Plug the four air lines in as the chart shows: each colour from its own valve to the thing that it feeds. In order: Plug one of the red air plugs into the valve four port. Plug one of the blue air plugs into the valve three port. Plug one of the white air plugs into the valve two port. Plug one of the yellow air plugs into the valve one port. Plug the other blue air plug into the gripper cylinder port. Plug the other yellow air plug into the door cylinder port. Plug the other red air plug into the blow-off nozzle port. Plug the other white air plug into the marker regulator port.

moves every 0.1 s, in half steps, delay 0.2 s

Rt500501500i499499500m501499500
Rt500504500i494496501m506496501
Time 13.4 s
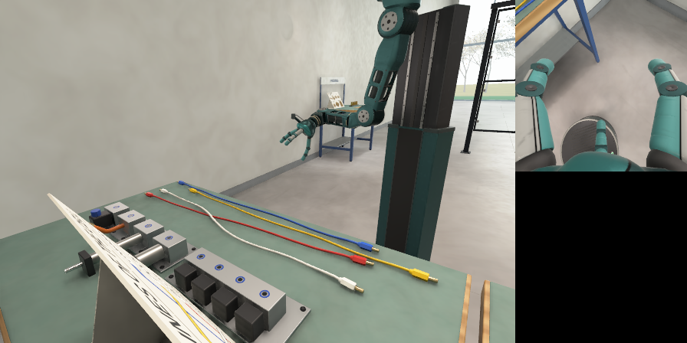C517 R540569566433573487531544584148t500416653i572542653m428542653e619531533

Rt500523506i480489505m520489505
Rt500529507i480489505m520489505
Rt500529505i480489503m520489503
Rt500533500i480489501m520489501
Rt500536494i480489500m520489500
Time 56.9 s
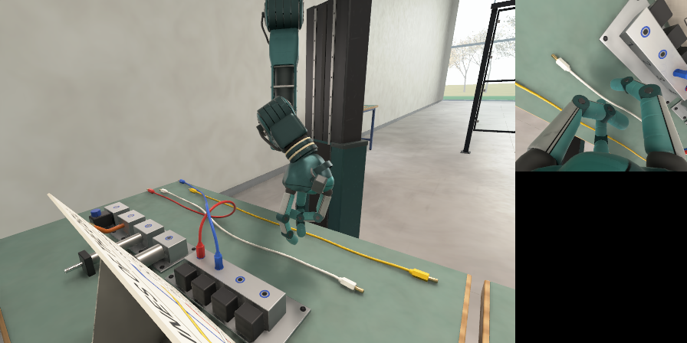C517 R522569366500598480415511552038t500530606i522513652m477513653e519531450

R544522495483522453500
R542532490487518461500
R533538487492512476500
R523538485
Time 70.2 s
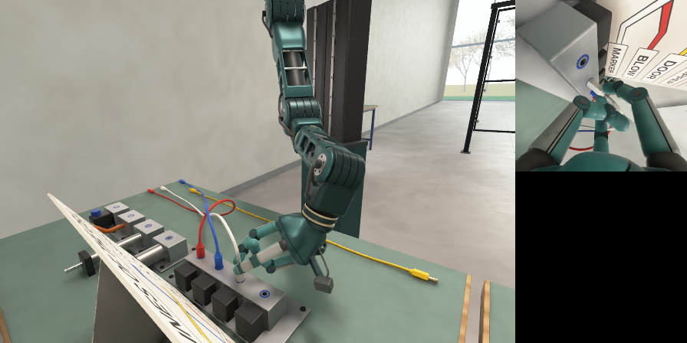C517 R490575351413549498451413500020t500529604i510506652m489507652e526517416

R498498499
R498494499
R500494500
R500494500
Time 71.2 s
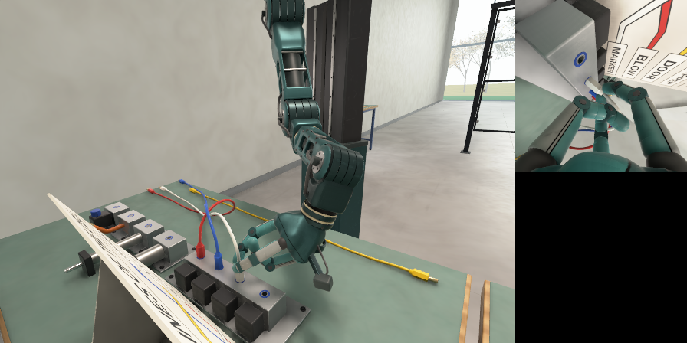C517 R490574351414550498450414499018t500529604i509505652m490506652e526517417

R502496501
R502494501
hold
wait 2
Rt500500502i504503499m497502499
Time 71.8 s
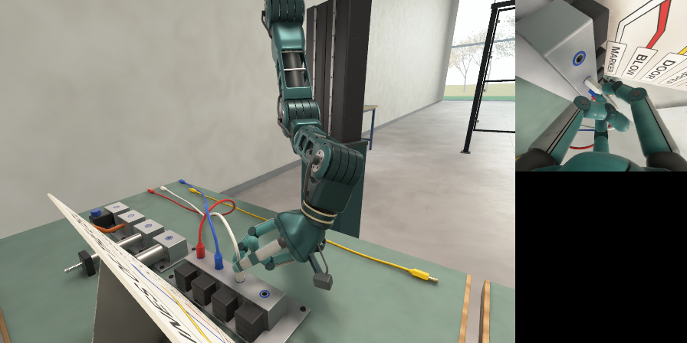C517 R490574351414550498450414499018t500529604i509505652m490506652e526517417

Ri508505499m492505499
Rt500500502
R502500501i509505499m492505499
Rt500500498i508505501m492505501
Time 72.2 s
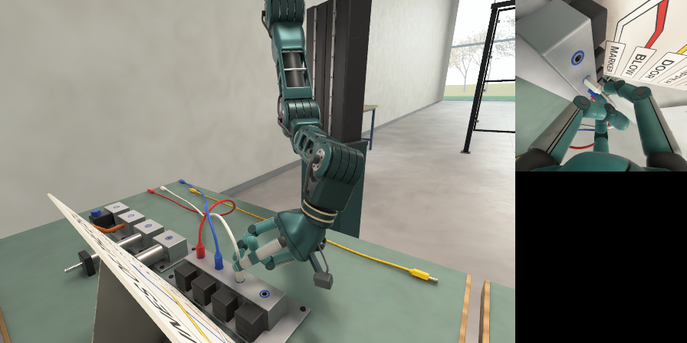C517 R490573351414550498450413499026t500529606i515509651m485509651e526517417

Ri506503502m495503502
hold
Rm500500501
Rt500500501
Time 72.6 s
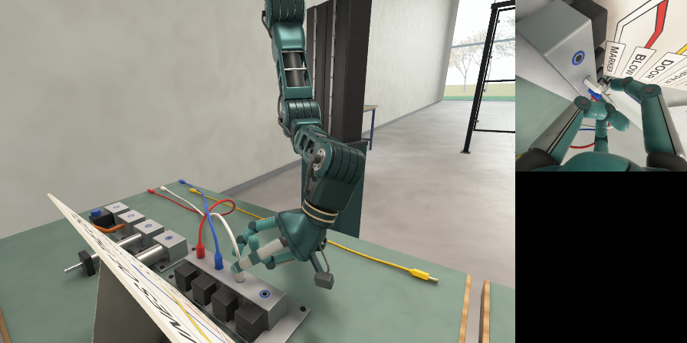C517 R490574351414550498450414499038t500529604i523513652m478513653e526517417

Ri499500500
Rt500500502
Rt500500502
hold
hold
R500502500
R499502502
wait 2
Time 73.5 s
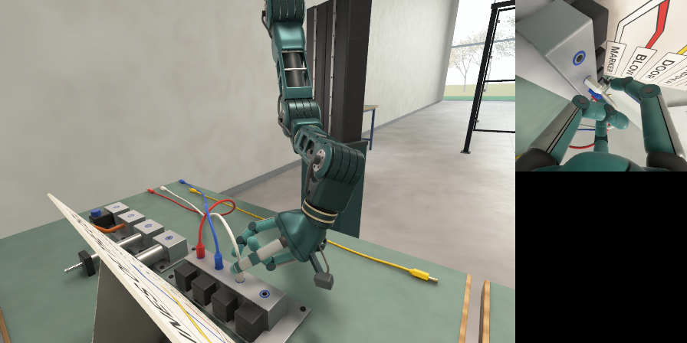C517 R490574351414550498450414499037t500530607i522513652m478513653e526517417

hold
hold
R517498500
R540494500499500497500
R571488505495504490500
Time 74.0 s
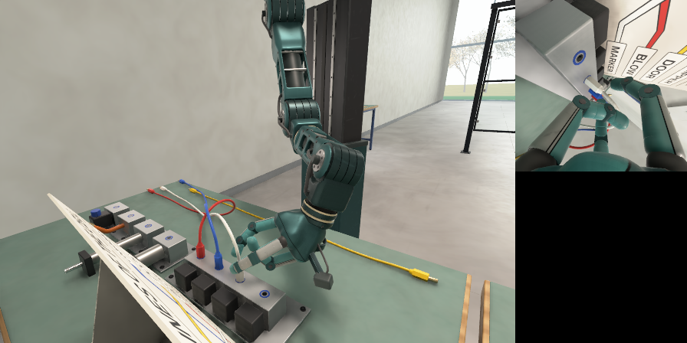C517 R490574351414550498450414499037t500530607i522513652m478513653e526517417

R590486510491510478500
R601486516485516465500
R597486519483518455500
R592488522480520450500
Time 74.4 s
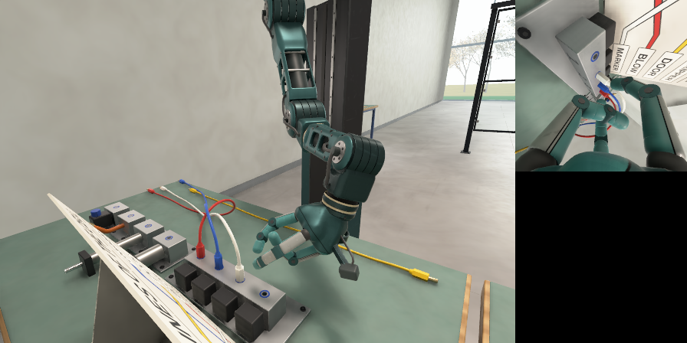C517 R508572353422562500438422507037t500530607i522513652m478513653e530519419

R585490523481520448500
R581492524481520448500
R577492522480520450500
R574494523480520450500
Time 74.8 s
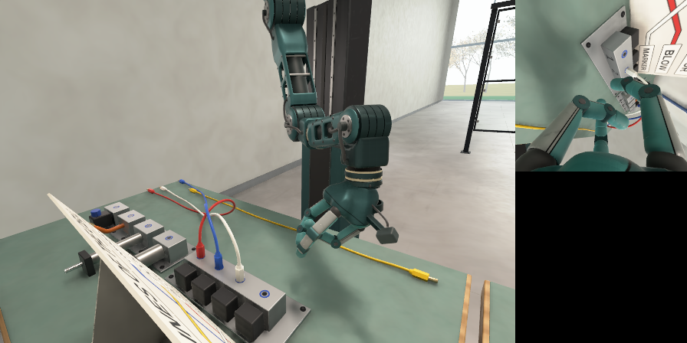C517 R525570357444583499419446524037t500530607i522513652m478513653e530523427

R572494525481520448500
R570496524481520448500
R571498522481518448500
R572500525481518448500
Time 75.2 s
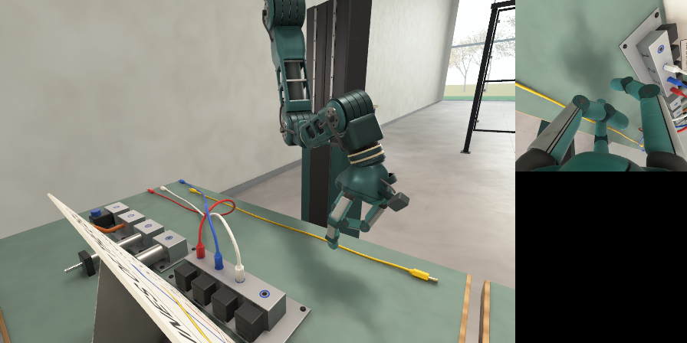C517 R541569362476597492411482541037t500530607i522513652m478513653e527528438

R573502523481518448500
R573506521483520449500
R574512519483520449500
R572524512483518453500
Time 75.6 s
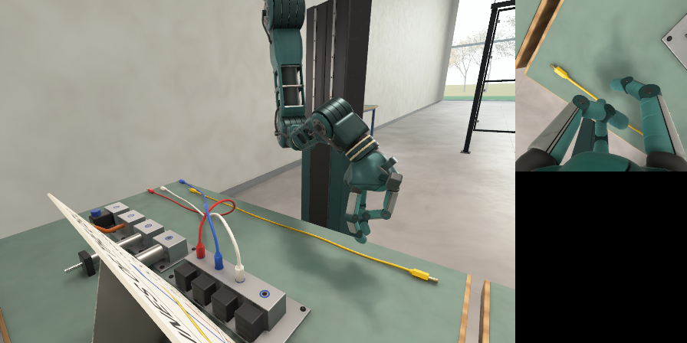C517 R559569366514597478419524554037t500530607i522513652m478513653e525532452

R568536506485514460500
R548540497492510476500
R528538489495504490500
R513524488
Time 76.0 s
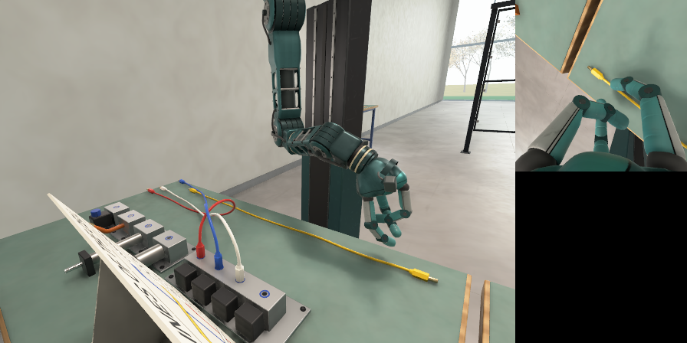C517 R572574368536588468434548558037t500530607i522513652m478513653e524533460

R504512495
hold
hold
hold
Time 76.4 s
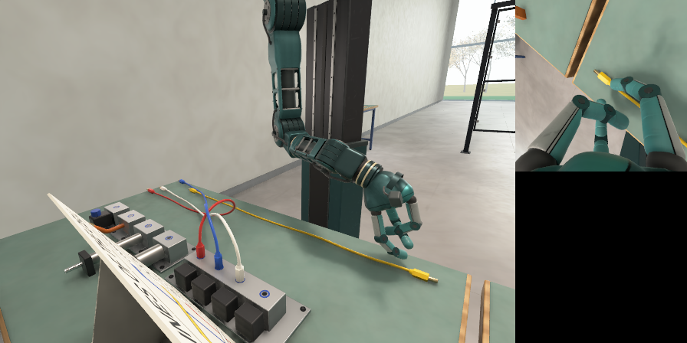C517 R575578366537586466436550558037t500530607i522513652m478513653e524533459

hold
hold
R507516494
R513530488
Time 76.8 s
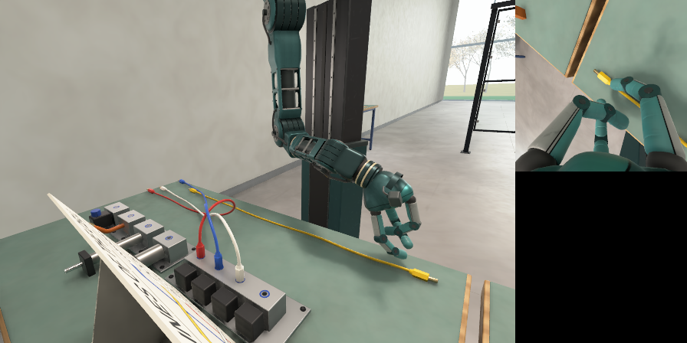C517 R575578366537586466436550558037t500530607i522513652m478513653e524533459

R519542484502500501500
R519544484
R516538485
R510526491
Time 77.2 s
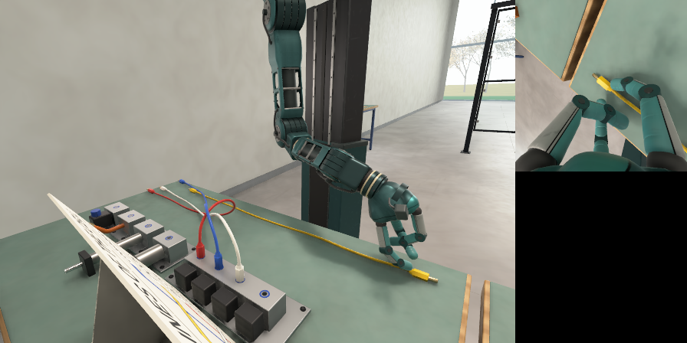C517 R578586363537587467436550558037t500530607i522513652m478513653e526532454

R506512496
hold
hold
hold
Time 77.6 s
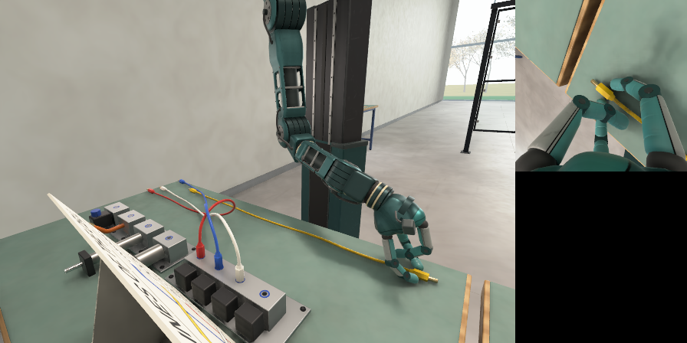C517 R580590362537587467436550558037t500530607i522513652m478513653e527532452

Ri491495501m509495500
Ri488493498m512493497
Ri487493497m513493497
Ri486492494m514492495
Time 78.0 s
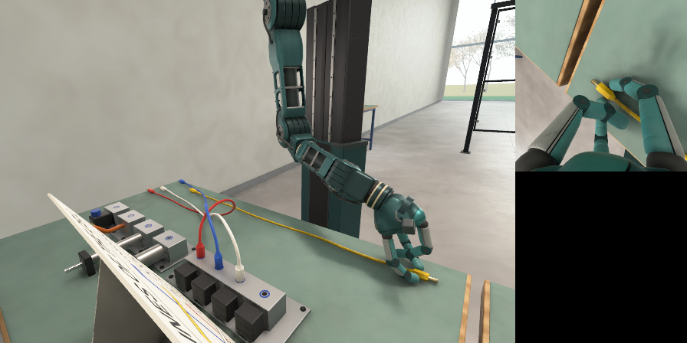C517 R580590362537587467436550558027t500530607i516509653m484509652e527532452

Ri486492493m513492494
Ri485491491m514492492
Ri484491490m514492492
Rt500500499
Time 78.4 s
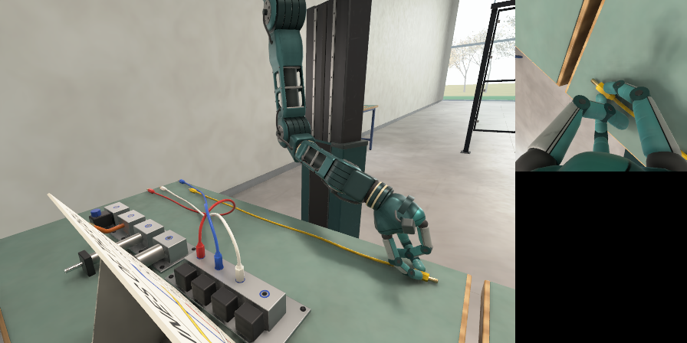C517 R579589362537587467436550558021t500530607i511507652m489507652e527532452

Rt500500498
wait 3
R492484505
R481468510499498502500
R461452507501490515500
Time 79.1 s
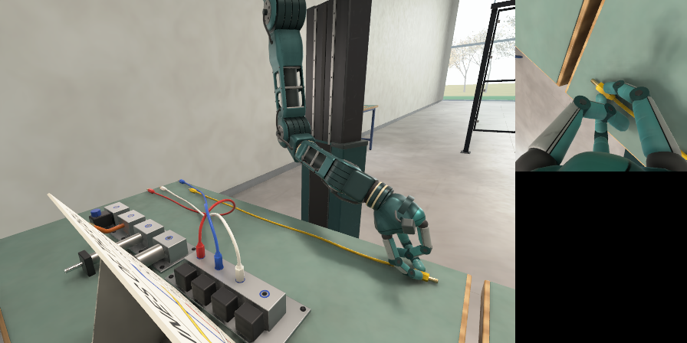C517 R579588362537587467436550558021t500530605i511507652m489507652e526532453

R442448500504482529500
R427450490507476543500
R422458481509474550500
R419464476509474555500
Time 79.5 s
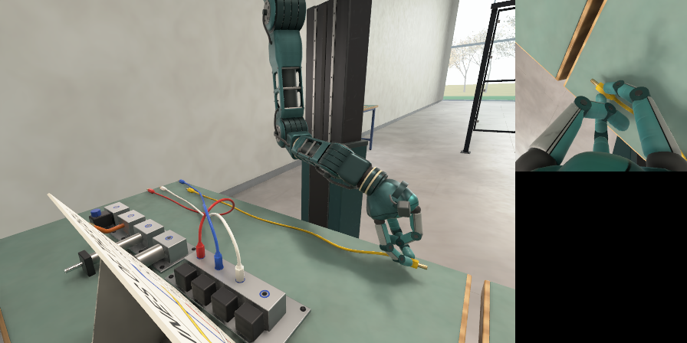C517 R570580363528592471425540553020t500529605i511507652m489507652e525532452

R422468475509474555500
R426470477509474555500
R426472475511474555500
R424476476511474555500
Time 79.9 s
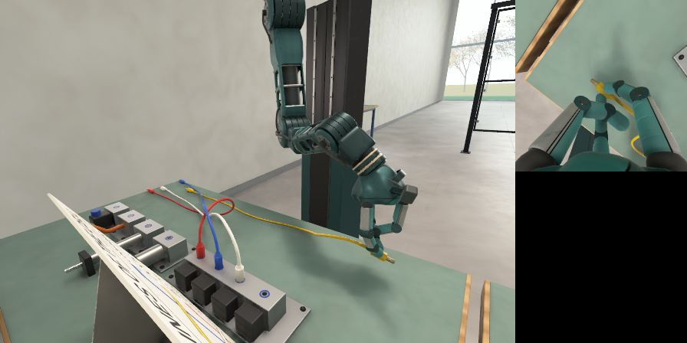C517 R553573359496598478408505538021t500530605i511507652m489507652e527529440

R424478474511472555500
R426480475511472555500
R427482473511474555500
R426486475512474554500
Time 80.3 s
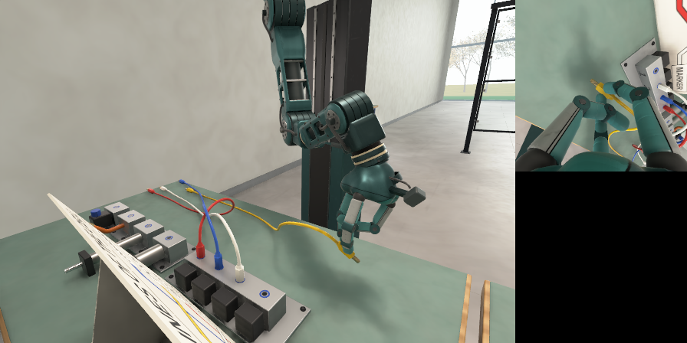C517 R536568354463591481408466519020t500529605i511507652m489507652e529525430

R424490476512474554500
R422496475512474554500
R422502475512474554500
R426518475510476548500
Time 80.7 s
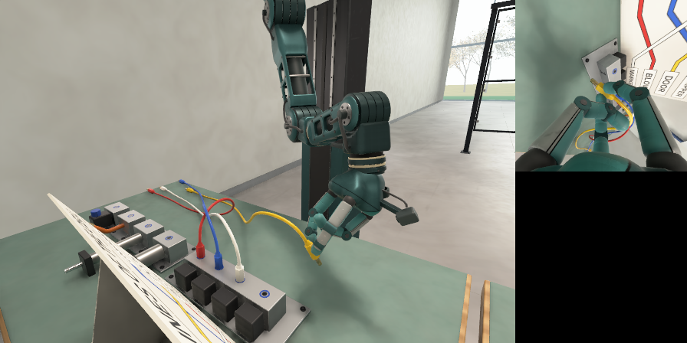C517 R520565348435573479425433499021t500530605i511507652m489507652e531521424

R436532478509480540500
R454540485506488524500
R475538493
R491526497499498502500
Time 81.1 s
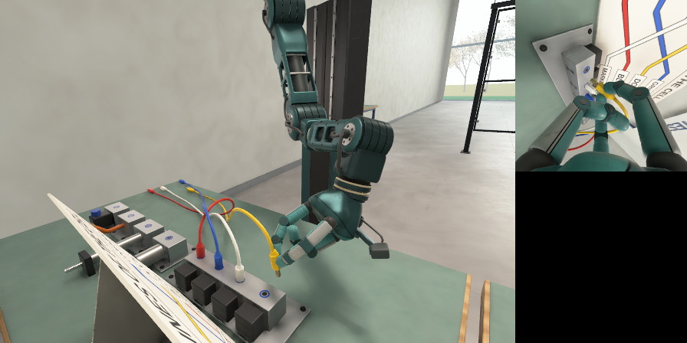C517 R505568344419551472451414484021t500530605i511507652m489506652e530520421

R496512499
R500504500
hold
hold
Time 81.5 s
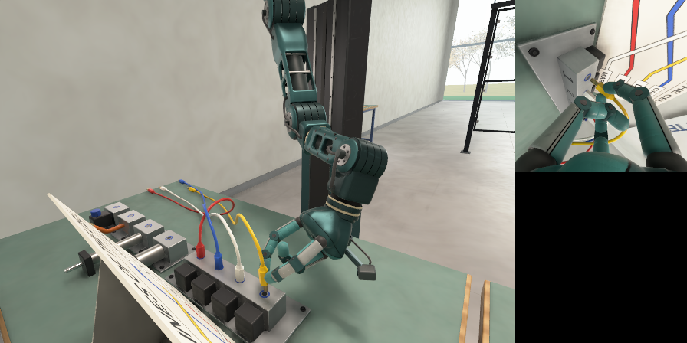C517 R503573343418550471453413483021t500529605i511507652m489507652e530520421

hold
hold
hold
hold
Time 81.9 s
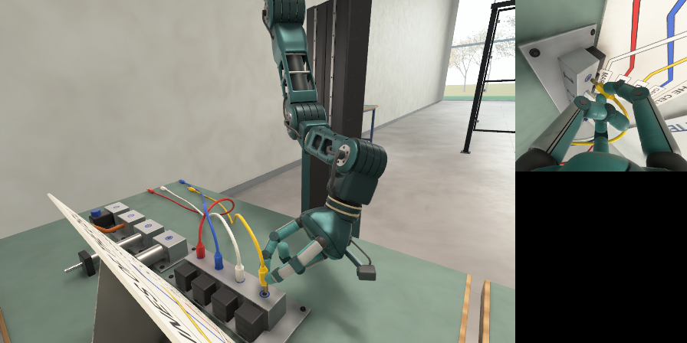C517 R503573343418550471453413483021t500530605i511507652m489506652e530520421

hold
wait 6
R498500499504500501500
R497502501506500502500
R497504501506500502500
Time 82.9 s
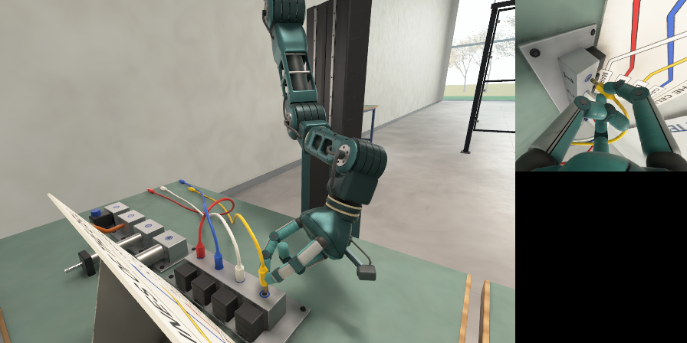C517 R503573343418550471453413483021t500530605i511507652m489506652e530519420

R497506501504500501500
hold
R499502502502500501500
hold
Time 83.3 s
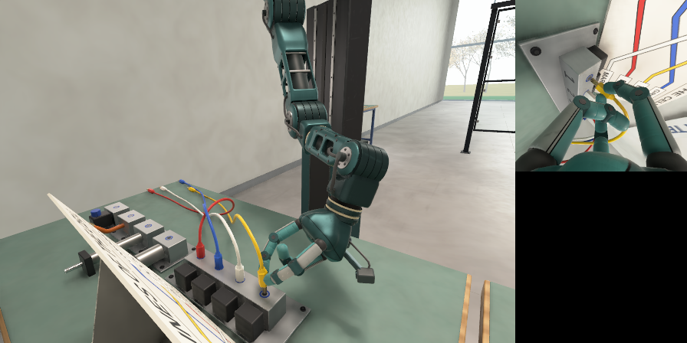C517 R502574343418550473454413480020t500529605i511507652m489506652e530519419

hold
hold
hold
hold
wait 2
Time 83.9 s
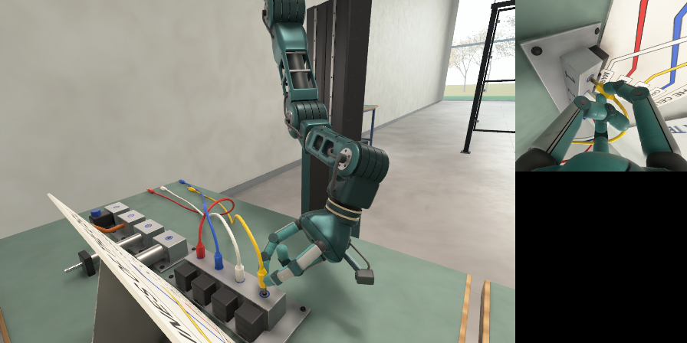C517 R502574343418550473454413480021t500530605i511507652m489506652e530519419

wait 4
R500500500
hold
R501502498
R501504498
R501506498
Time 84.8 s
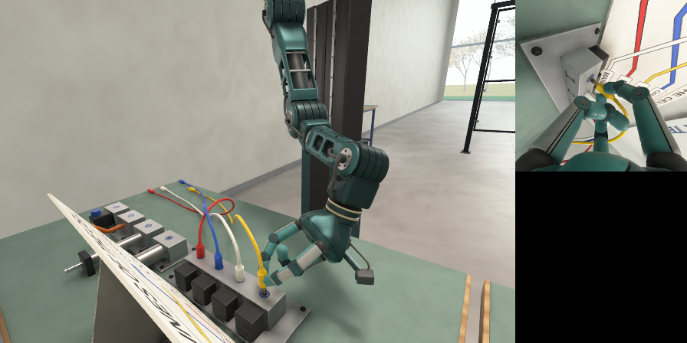C517 R502574343418550473454413480021t500530605i511507652m489506652e530518419

R502508501
R503510503
R504512501
R502512501
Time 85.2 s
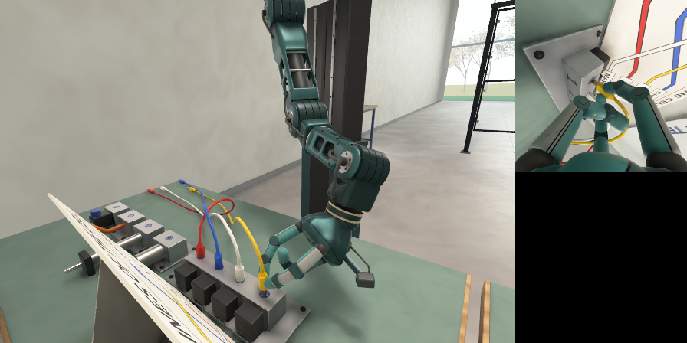C517 R502576343417550473454413480021t500530605i511507652m489507652e531518418

R502512501
hold
hold
hold
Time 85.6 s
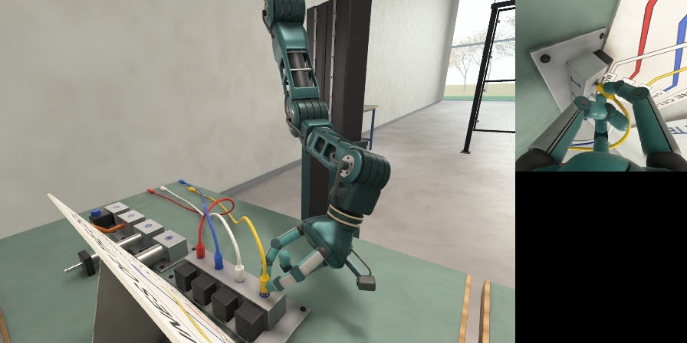C517 R503577343417549473455413480021t500530605i511507652m489507652e531518418

hold
hold
hold
Rt500500502i503502499m496502500
Ri508505499m492505499
